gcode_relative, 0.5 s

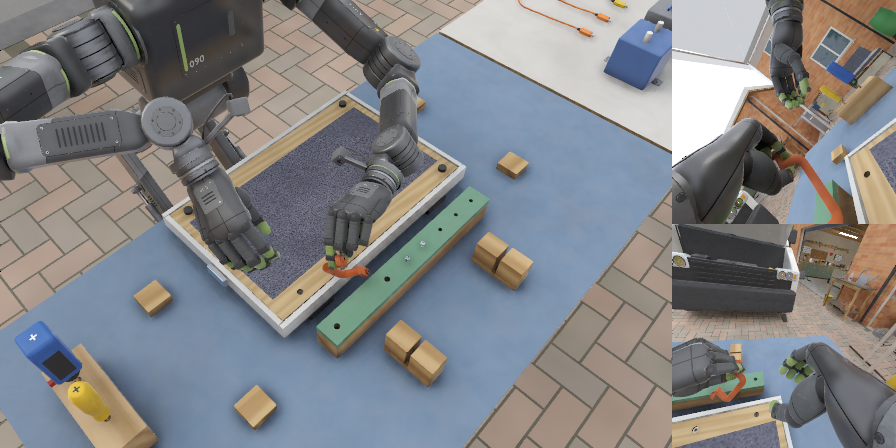R 513 -228 221, 32 35 -88, 85 -52 11, 41, tips 15 19 124, 21 75 125, 4 75 126, -13 76 122, -28 77 109. L 590 -151 163, 36 -66 -66, 0 71 -71, 4, tips 15 -33 124, 16 -58 125, 7 -44 63, -10 -43 56, -22 -42 51. Base. Camera 925 -498 904, -42 43 -80, 71 70 0

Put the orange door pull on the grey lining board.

T1 G91 G1 X-5.0 Y71.9 Z30.1 A18.8 B-9.9 C-13.0 S41.2
T2 G91 G1 X4.4 Y35.7 Z46.2 A-10.7 B5.5 C-3.1 S0.0
